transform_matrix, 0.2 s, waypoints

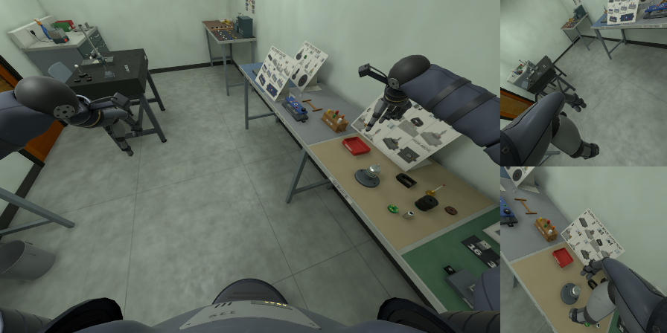R 624 -442 327, 0 0 -100, 64 -77 0, 66, tips 15 6 125, 24 88 126, 6 88 126, -10 40 66, -21 39 59. L 514 361 334, 0 -1 -100, -99 -17 0, 73, tips 15 -3 125, 24 -91 126, 6 -91 126, -10 -40 66, -21 -39 59. Base. Head 0 50. Camera 123 1 678, 65 0 -76, 0 -100 0
right matrix: 0.769 0.639 0.004 0.624 0.639 -0.769 0.000 -0.442 0.003 0.003 -1.000 0.327; gripper: 0.066; thumb: 0.015 0.006 0.125; index: 0.024 0.088 0.126; middle: 0.006 0.088 0.126; ring: -0.010 0.040 0.066; little: -0.021 0.039 0.059
left matrix: 0.170 -0.985 0.005 0.514 -0.985 -0.170 -0.007 0.361 0.008 -0.003 -1.000 0.334; gripper: 0.073; thumb: 0.015 -0.003 0.125; index: 0.024 -0.091 0.126; middle: 0.006 -0.091 0.126; ring: -0.010 -0.040 0.066; little: -0.021 -0.039 0.059
base: 0.000 0.000 0.000
head: -0.001 0.871

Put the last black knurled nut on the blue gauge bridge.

right matrix: 0.769 0.639 0.000 0.626 0.639 -0.769 0.002 -0.444 0.001 -0.001 -1.000 0.324; index: 0.024 0.087 0.126; little: -0.021 0.040 0.059
left matrix: 0.171 -0.985 -0.001 0.518 -0.985 -0.171 -0.005 0.360 0.005 0.001 -1.000 0.333; index: 0.024 -0.092 0.126; middle: 0.006 -0.092 0.126
base: 0.005 0.000 -0.005
